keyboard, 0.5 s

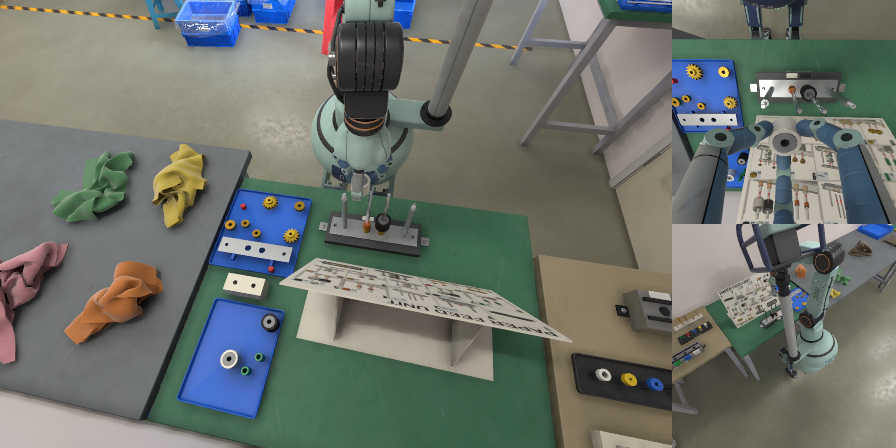R 33 485 354, 0 100 0, 76 0 -65, 30, tips 0 -23 146, 21 12 146, -20 11 146. Base. Camera 1484, -2 88 48, 100 3 0

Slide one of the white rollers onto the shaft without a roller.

> d20 f10 w8 x15 middle 0 1 0
